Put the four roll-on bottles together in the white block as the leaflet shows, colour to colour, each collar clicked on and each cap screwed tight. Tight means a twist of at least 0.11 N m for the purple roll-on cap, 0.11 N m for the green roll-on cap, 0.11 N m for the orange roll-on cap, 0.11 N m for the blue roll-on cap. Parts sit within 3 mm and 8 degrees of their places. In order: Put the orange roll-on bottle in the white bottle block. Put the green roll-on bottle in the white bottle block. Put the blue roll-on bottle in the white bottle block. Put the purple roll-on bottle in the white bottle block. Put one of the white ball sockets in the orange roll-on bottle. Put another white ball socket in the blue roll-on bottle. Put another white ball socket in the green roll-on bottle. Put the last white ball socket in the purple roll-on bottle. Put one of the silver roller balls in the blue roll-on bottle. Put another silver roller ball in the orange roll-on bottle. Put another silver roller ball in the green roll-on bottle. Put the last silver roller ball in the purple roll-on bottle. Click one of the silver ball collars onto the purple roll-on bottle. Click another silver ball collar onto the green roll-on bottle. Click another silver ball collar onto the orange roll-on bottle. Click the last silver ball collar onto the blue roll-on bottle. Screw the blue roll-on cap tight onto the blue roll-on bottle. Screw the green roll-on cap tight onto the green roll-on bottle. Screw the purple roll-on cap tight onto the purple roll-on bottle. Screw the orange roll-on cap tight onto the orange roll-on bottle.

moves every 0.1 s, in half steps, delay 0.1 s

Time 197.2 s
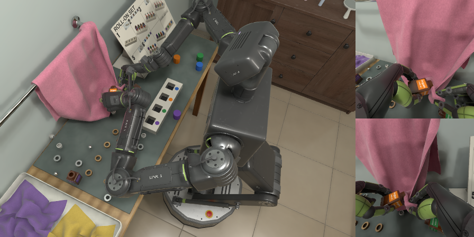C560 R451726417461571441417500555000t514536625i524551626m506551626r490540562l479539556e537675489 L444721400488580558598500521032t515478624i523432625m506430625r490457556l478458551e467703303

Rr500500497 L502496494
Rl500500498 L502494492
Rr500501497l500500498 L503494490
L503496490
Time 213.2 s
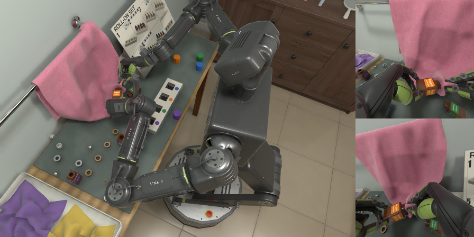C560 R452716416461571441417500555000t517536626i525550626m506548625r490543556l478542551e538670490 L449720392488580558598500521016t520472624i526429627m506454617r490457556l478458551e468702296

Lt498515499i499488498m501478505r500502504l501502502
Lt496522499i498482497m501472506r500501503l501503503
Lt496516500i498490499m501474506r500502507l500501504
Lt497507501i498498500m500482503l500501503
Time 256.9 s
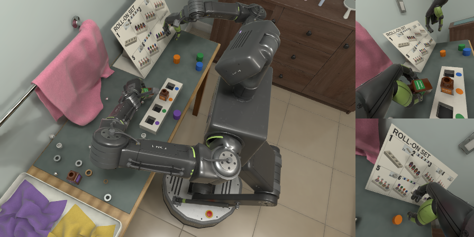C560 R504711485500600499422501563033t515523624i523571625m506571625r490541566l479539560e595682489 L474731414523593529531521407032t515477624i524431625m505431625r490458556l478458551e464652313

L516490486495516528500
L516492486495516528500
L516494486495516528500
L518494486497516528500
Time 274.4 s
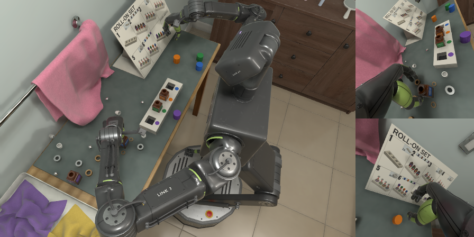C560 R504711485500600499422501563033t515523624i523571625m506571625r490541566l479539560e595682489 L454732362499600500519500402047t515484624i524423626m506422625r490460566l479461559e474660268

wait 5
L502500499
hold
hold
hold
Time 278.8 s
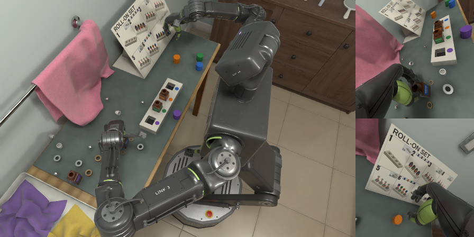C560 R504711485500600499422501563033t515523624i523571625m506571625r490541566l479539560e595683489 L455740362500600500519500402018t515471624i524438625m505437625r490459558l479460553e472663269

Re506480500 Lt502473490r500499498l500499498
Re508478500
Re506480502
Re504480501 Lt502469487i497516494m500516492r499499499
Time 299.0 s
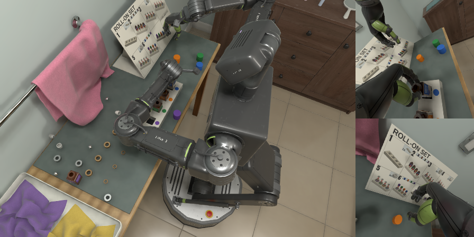C560 R504711485500600499422500563033t515523624i523571625m506571625r490541566l479539560e598660488 L505732438496600507505507400018t515471624i524440625m505437624r490457556l478458551e470686343

L504496499
hold
L503496497
L503494495
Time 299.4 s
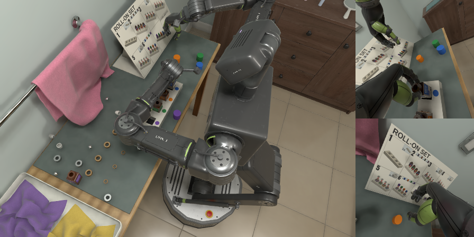C560 R504711485500600499422501563033t515523624i523571625m506571625r490541566l479539560e598660488 L506732439496600507505507400018t516471624i524440625m505437624r490457556l478458551e471686344

L502496494
hold
L499500498
L501502498
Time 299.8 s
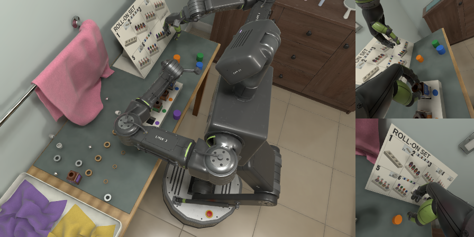C560 R504711485500600499422501563033t515523624i523571625m506571625r490541566l479539560e598660488 L506731438496600507505507400018t516471624i524439625m505437624r490457556l478458551e470686343

hold
L501504498t500484496i498507498
L499502498
L502500494
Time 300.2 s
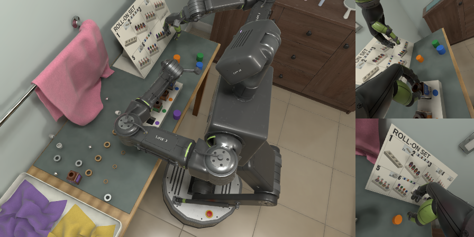C560 R504711485500600499422500563033t515523624i523571625m506571625r490541566l479539560e598660488 L506732438496600507505507400018t516471624i524439625m505437624r490457556l478458551e470686343

hold
L499498496
L498496493
hold
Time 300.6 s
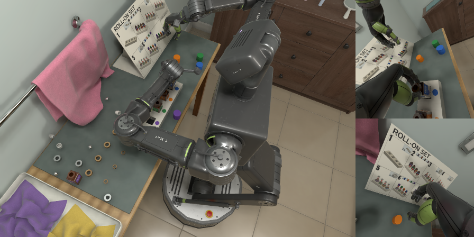C560 R504711485500600499422501563033t515523624i523571625m506571625r490541566l479539560e598660488 L506731438496600507505507400018t515471624i524440625m505437624r490457556l478458551e470686343

L499496496
L501494496
hold
L501498498
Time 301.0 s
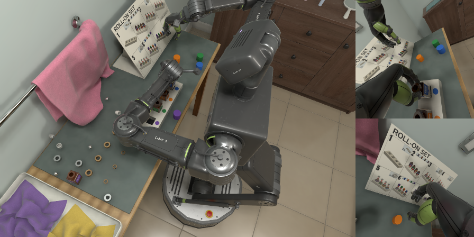C560 R504711485500600499422501563033t515523624i523571625m506571625r490541566l479539560e598660488 L505731437496600507505507400018t515472624i524440625m505437624r490457556l478458551e470686342

L501502498
hold
L501502498
hold
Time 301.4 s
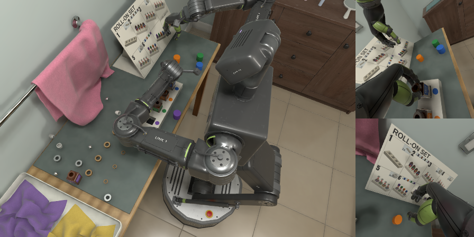C560 R504711485500600499422501563033t515523624i523571625m506571625r490541566l479539560e598660488 L505731437496600507505507400018t515472624i524440625m505437624r490457556l478458551e470686342

L502502499
L502500499
L499498496
L497498497
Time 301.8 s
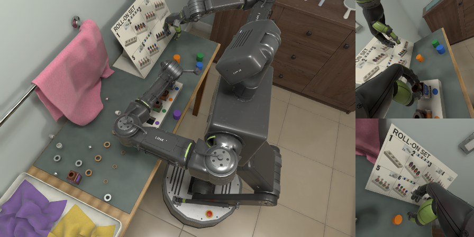C560 R504711485500600499422501563033t515523624i523571625m506571625r490541566l479539560e598660488 L506731437496600507505507400018t515472624i524440625m505437624r490457556l478458551e470686343

L497498497
L499494498
L498496499
L500498500
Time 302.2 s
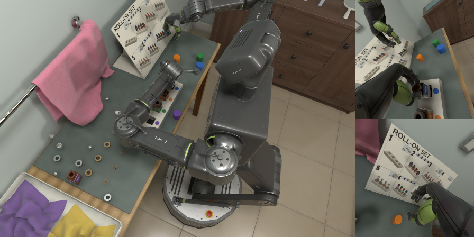C560 R504711485500600499422501563033t515523624i523571625m506571625r490541566l479539560e598660488 L505731437496600507505507400018t515472624i524440625m505437624r490457556l478458551e470686342

L502502499
hold
L503502497
L501502496
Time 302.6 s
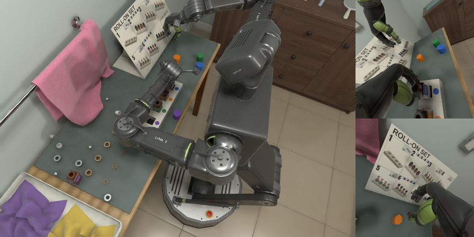C560 R504711485500600499422501563033t515523624i523571625m506571625r490541566l479539560e598660488 L505731437496600507505507400018t515472624i524440625m505437624r490457556l478458551e470686342

L499500496
L498498499
L498498499
L498496499
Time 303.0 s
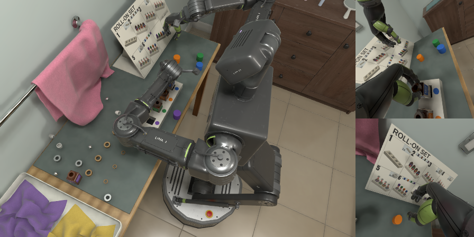C560 R504711485500600499422501563033t515523624i523571625m506571625r490541566l479539560e598660488 L505731437496600507505507400018t515472624i524440625m505437624r490457556l478458551e470686342

L498494499
L500496500
L502500501
L502502499
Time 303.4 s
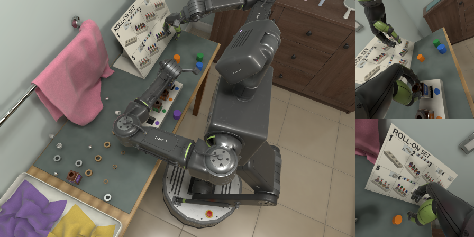C560 R504711485500600499422501563033t515523624i523571625m506571625r490541566l479539560e598660488 L504731438496600507505507400018t515472624i524440625m505437624r490457556l478458551e470686342

L501502496
L501502496
L501502496
L501500496
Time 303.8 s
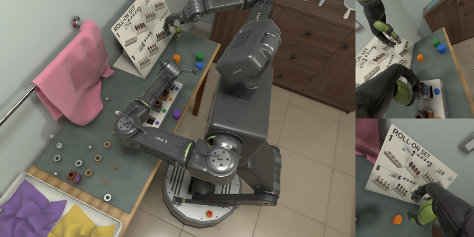C560 R504711485500600499422500563033t515523624i523571625m506571625r490541566l479539560e598660488 L504731438496600507505507400018t515472624i524440625m505437624r490457556l478458551e470686342

L500498500
L500498500
L502496499
L502494501
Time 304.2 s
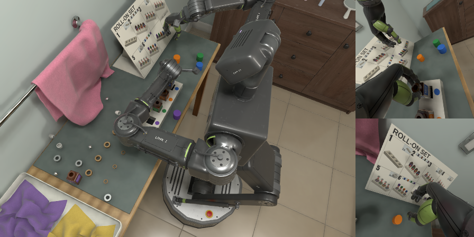C560 R504711485500600499422501563033t515523624i523571625m506571625r490541566l479539560e598660488 L504731438496600506505507400018t515472624i524440625m505437624r490457556l478458551e470686343

L502496501
L502500499
L502502499
L501502498
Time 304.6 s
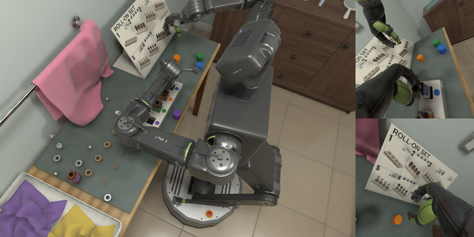C560 R504711485500600499422501563033t515523624i523571625m506571625r490541566l479539560e598660488 L505731438496600507505507400018t515472624i524440625m505437624r490457556l478458551e470686343

L501502496
L501502496
L502504499
hold
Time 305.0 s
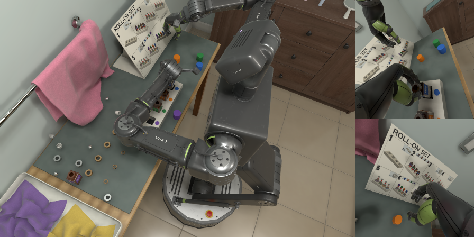C560 R504711485500600499422500563033t515523624i523571625m506571625r490541566l479539560e598660488 L504732438496600507505507400018t515472624i524440625m505437624r490457556l478458551e470686343

hold
L501502496
hold
L501500498
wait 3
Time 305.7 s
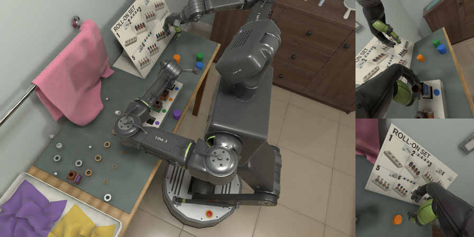C560 R504711485500600499422501563033t515523624i523571625m506571625r490541566l479539560e598659488 L504732438496600507505507400018t515472624i524440625m505437624r490457556l478458551e470687343

L503498497
L502498499
L501496498
L499494496
L499496496i497507497
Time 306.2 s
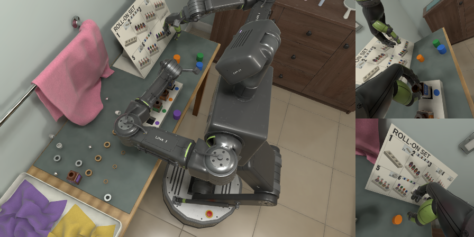C560 R504711485500600499422501563033t515523624i523571625m506571625r490541566l479539560e598660488 L505732438496600507505507400018t515472624i524440625m505437624r490457556l478458551e470686343

L499500496
hold
L501500498
L502500499t502482494i499506498
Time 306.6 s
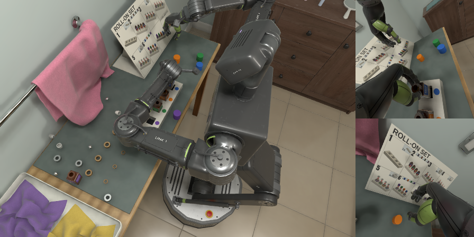C560 R504711485500600499422501563033t515523624i523571625m506571625r490541566l479539560e598660488 L504732438496600507505507400019t515472624i523440625m505437624r490457556l478458551e470687343

hold
hold
hold
L501496498
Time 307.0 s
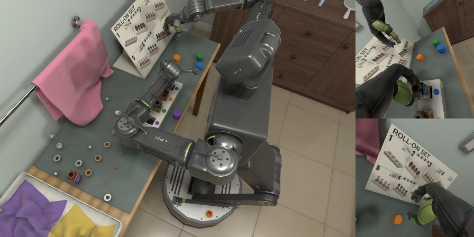C560 R504711485500600499422501563033t515523624i523571625m506571625r490541566l479539560e598660488 L505732438496600507505507400018t515472624i524440625m505437624r490457556l478458551e470687343

L501494498501500498500
L500494500499502498500
L502494501495504497500
L504494501493504494500
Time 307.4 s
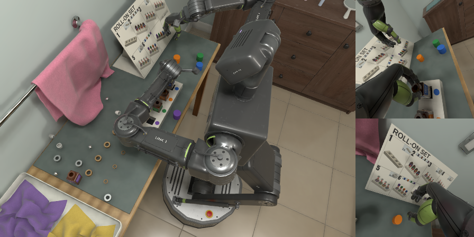C560 R504711485500600499422501563033t515523624i523571625m506571625r490541566l479539560e598660488 L504732438497600506505506400018t515472624i524440625m505437624r490457556l478458551e470686343

L504496499493504494500
Lt500483495i498507498
L502498499
hold
